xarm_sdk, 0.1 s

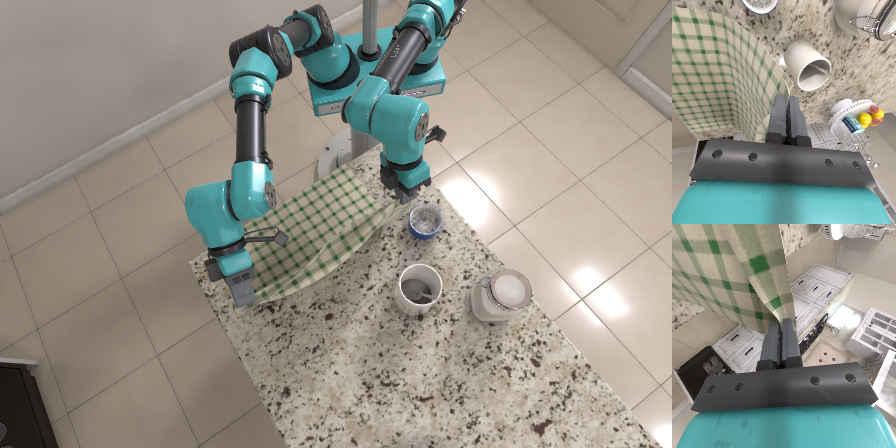R 878 -448 293, 76 5 -64, 58 38 72, 3. L 728 -91 295, 30 7 -95, 87 38 30, 3. Camera 1076 -259 1072, -37 2 -93, 18 98 -6
right.set_servo_cartesian([877.6, -447.9, 293.2, 131.8, 15.2, 106.8])
right.set_gripper_position(25)
left.set_servo_cartesian([727.8, -90.6, 294.6, 162.5, 3.0, 112.6])
left.set_gripper_position(24)

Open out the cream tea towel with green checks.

right.set_servo_cartesian([869.5, -451.6, 289.6, 134.3, 14.4, 106.9])
right.set_gripper_position(37)
left.set_servo_cartesian([720.3, -95.1, 291.8, 164.6, 2.5, 112.7])
left.set_gripper_position(0)
